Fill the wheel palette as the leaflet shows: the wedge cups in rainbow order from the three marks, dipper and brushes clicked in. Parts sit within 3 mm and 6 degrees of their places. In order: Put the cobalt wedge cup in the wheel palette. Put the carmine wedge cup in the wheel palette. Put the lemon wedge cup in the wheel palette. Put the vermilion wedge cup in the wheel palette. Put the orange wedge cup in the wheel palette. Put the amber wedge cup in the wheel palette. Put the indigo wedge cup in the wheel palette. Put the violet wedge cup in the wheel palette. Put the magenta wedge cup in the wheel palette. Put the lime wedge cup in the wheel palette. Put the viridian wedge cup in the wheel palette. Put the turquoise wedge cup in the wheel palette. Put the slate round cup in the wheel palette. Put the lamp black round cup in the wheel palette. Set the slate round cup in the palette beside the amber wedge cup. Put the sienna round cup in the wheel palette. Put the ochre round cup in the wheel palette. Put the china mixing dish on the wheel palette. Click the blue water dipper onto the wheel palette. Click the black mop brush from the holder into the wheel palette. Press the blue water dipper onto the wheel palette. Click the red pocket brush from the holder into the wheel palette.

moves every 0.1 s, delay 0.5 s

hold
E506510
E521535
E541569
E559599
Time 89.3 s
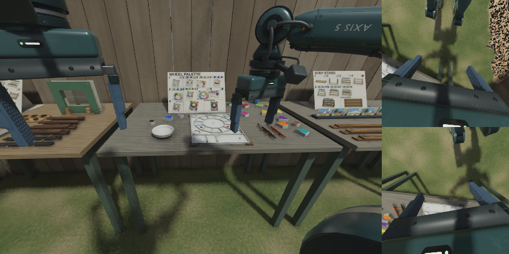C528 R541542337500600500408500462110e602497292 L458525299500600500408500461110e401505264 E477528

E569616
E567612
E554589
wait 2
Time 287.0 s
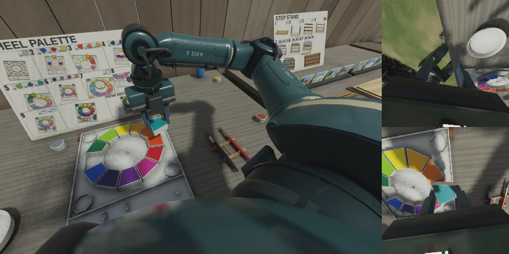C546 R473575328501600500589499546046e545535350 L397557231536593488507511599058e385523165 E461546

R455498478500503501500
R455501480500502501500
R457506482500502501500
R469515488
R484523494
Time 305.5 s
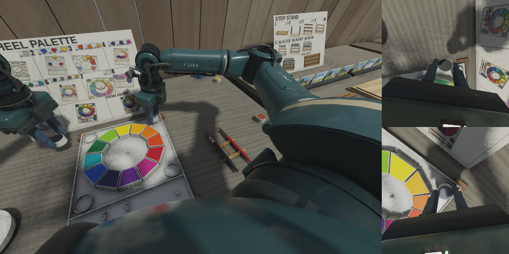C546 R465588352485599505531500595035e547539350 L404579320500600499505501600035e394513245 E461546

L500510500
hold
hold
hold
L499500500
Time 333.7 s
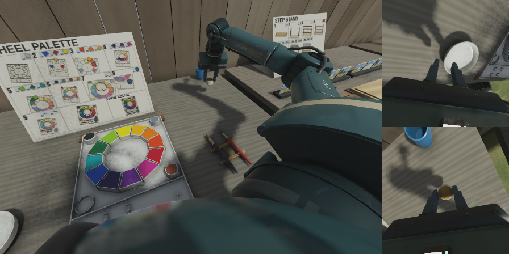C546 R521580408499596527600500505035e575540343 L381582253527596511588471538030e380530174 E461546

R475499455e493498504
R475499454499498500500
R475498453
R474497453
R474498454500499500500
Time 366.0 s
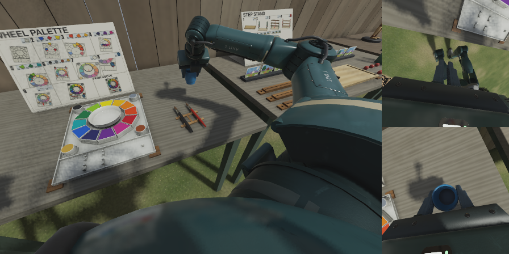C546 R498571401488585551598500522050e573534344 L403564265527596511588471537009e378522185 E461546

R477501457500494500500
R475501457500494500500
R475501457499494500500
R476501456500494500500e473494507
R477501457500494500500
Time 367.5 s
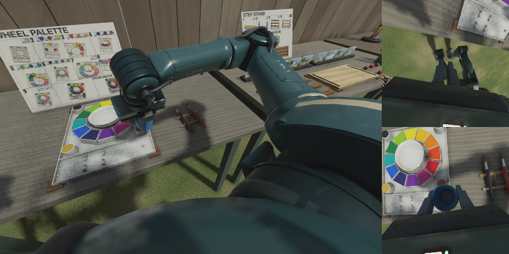C546 R460573330473585546586500551050e535530350 L403564265527596511588471537009e378522185 E461546

hold
hold
R499501500
R499502499
R499503499
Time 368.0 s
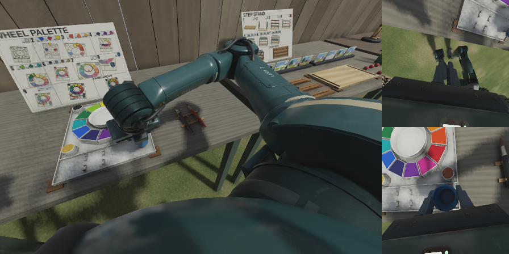C546 R459583327473585545586500551050e531535350 L403565265527596511588471537009e378522185 E461546

R500503500
R500504500
R500505500
R499504499
R499503500
R499503500
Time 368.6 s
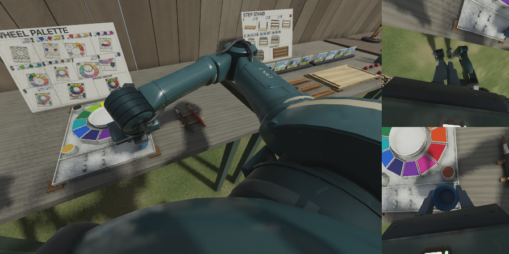C546 R458585326473585545586500551050e531536350 L403565265527596511588471537009e378522185 E461546

R500504500
R500503500
R500503500
hold
hold
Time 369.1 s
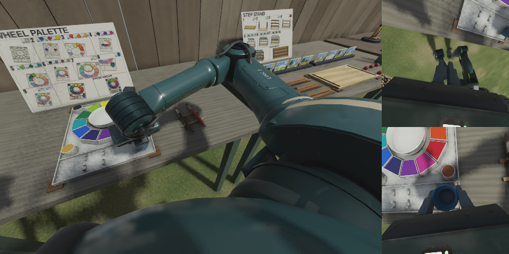C546 R458586326473585545586500551050e530537350 L403565265527596511588471537009e378522185 E461546

hold
R499500500
hold
R499501500
hold
R499503500
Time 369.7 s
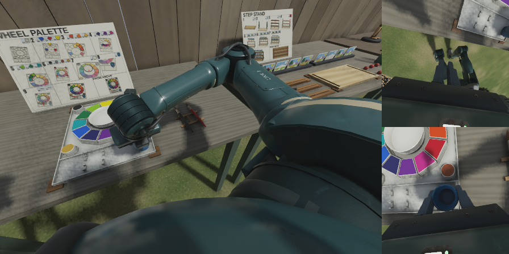C546 R458588327473585545586500551050e530538350 L403565265527596511588471537009e378522185 E461546

R499504500
R499505500
hold
R499506500
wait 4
R499505500
R499503500
R499502500
R499500500
R499499500
R499498500
R499497500500499500500
Re500494500
hold
hold
hold
R499498499
hold
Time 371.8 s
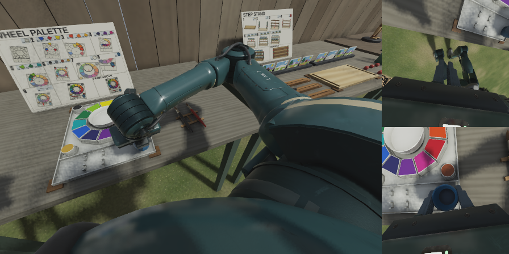C546 R458588326473585545586500551050e530538350 L403564265527596511588471537009e378522185 E461546

hold
R499499500
hold
R500500500
R500500499
R500500499
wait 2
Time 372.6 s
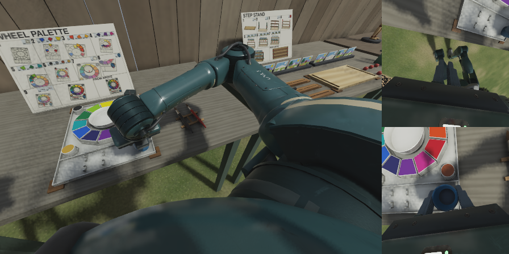C546 R458588326473585545586500551050e530537350 L403565265527596511588471537009e378522185 E461546

R500500499500499500514
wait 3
R500501501
hold
R500499499
R501495498
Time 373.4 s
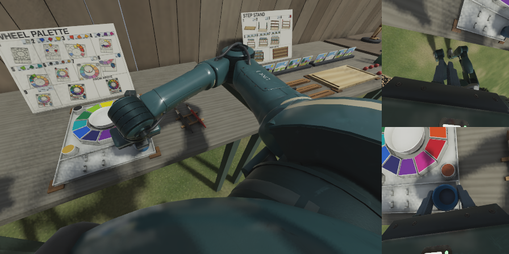C546 R458589326473585546586500551059e530538350 L403565265527596511588471537009e378522185 E461546

R502491496
R503487495
R504484493
R504481492
R505479491
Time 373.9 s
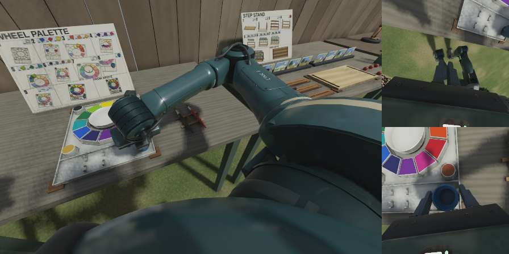C546 R458589326473585545586500551064e530538350 L403566265527596511588471537009e378522185 E461546

R505479492
R504484494
hold
hold
hold
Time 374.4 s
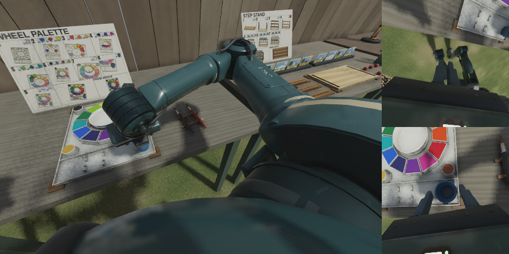C546 R460581323473585545586500552064e529534350 L403565265527596511588471537009e378522185 E461546

hold
hold
R500500501
hold
hold
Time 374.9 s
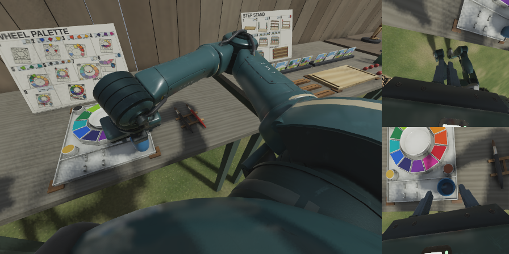C546 R461575321473585545586500552064e529531349 L403565265527596511588471537009e378522185 E461546

hold
R501500501500497498492
R502500503500494496500
R503499505501492495492
R503499506502489493492
R505499507502486491492
R506499508502484491492
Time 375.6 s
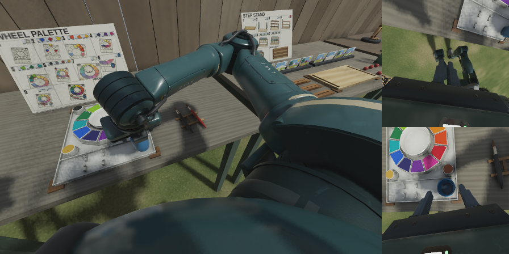C546 R461575321473585545585500552064e529531349 L403565265527596511588471537009e378522185 E461546

R507499509502483491492
R507500509501483490492e515494500
R507499508501483490492
R506499507501483491494
R506499507502483491500
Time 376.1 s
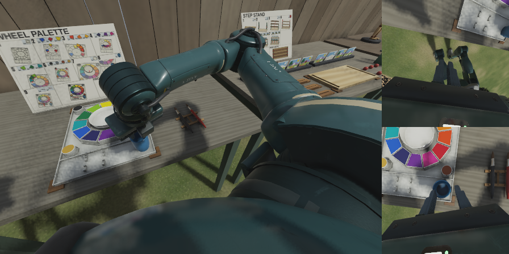C546 R463575324475587542573488568041e533530350 L403566265527596511588471537009e378522185 E461546

R506499508502483491500
R507499508501483492500
R507499508501482492500
R507499508501482492500
R506499508501482492500
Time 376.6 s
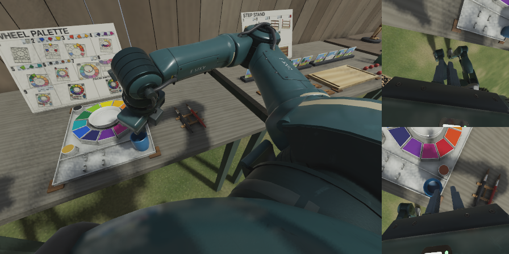C546 R467574328478590537545476586026e540527350 L403565265527596511588471537009e378522185 E461546

R506499508501482492500
R506500508500482492500
R506500509500482492500
R506500509500482493500
R507500508501482493500e510497498
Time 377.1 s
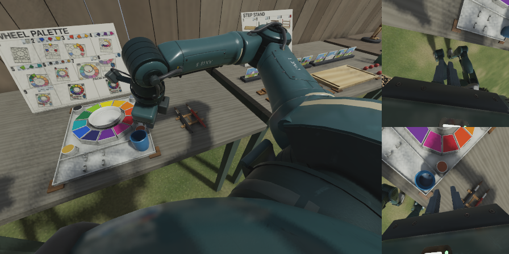C546 R470573332481593532512470595026e547527350 L403565265527596511588471537009e378522185 E461546

R507500507500482493500
R507500508500482493500
R507500509500482494500
R507502508500481494500
R507502507500481494500
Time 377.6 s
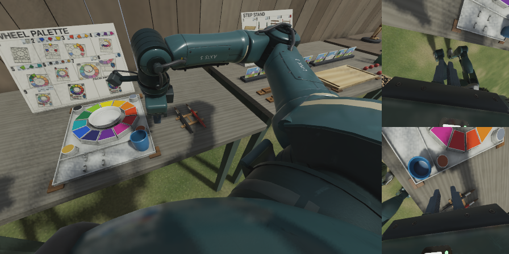C546 R473573337484595527476470592026e552528349 L403565265527596511588471537009e378522185 E461546

R507502508499481494500
R507502508499481494500
R507502508499481494500
R506503507500481495500
R506503507499482495500
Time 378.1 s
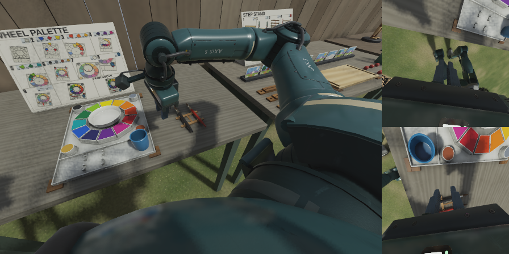C546 R477573341487597522443474578026e556527348 L403564265527596511588471537009e378522185 E461546

R507504507499482495500e506499499
R507505507499481495500
R506506506499481496500
R506506506498481496500
R506506506498481496500
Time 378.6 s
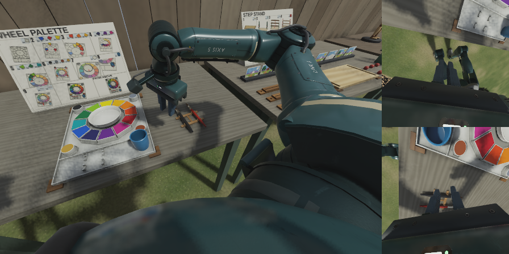C546 R480574345490598517418482554026e560528348 L403564265527596511588471537009e378522185 E461546

R506506505498481496500
R506506505499481496500
R507506505498481497500
R507507504498481497500
R507507504498481497500
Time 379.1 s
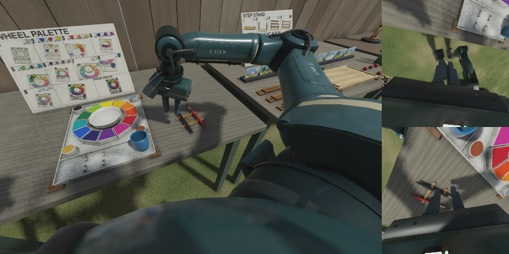C546 R484578348493599511403491524026e562530347 L403566265527596511588471537009e378522185 E461546

R506507505498481497500
R506507505497481497500
R506507505497482498500
R506506504498484498500
R505505503499487499500
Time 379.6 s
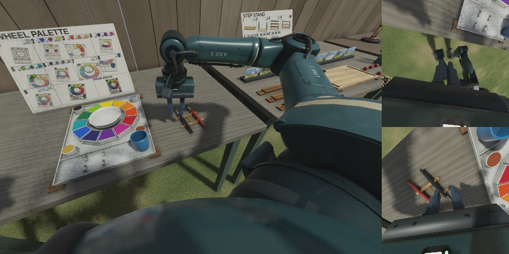C546 R487581351496600506401497489026e564532347 L403565265527596511588471537009e378522185 E461546

R506506505499491499500
R506508506
R505506504500499500500
R502502501
hold
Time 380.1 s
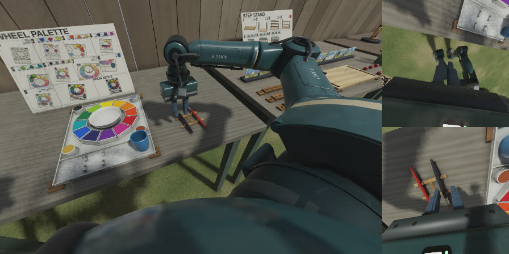C546 R490585353500600501409500458026e565534347 L403565265527596511588471537009e378522185 E461546

hold
R500504500500500500495e499505500 Le500504500
R500508500
R500512500
R500513500
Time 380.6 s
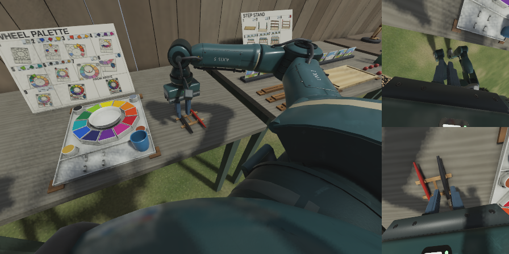C546 R492587355500600500412500453026e567535346 L403565265527596511588471537009e378522185 E461546

R501512499
R500509500
R500504500
hold
R500500500
hold
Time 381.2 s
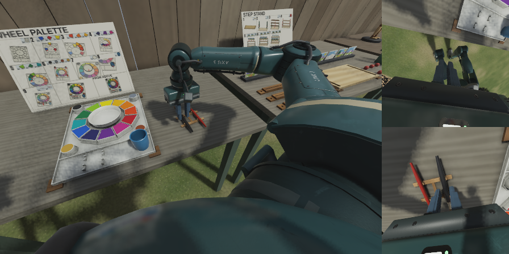C546 R492591355500600500412500453021e567536346 L403564265527596511588471537009e378522185 E461546

R500500500500500500479
hold
hold
hold
hold
hold
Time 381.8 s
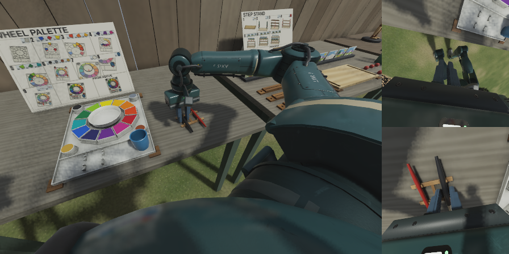C546 R493593355500600500412500453021e567537346 L403564265527596511588471537009e378522185 E461546

R500492500
R499482500
R499471500
R499466499500501500500
R495467496500507500500
R490473492500513499500
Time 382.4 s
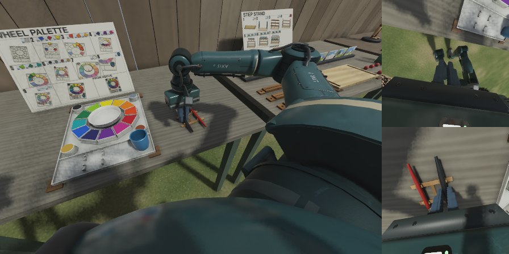C546 R493593355500600500412500453011e567537346 L403564265527596511588471537009e378522185 E461546

R484482488500517499500
R480489484500519500500
R477496482500519500500e479493504
R476500481500519501500 Le500500500
R476500482499519500500
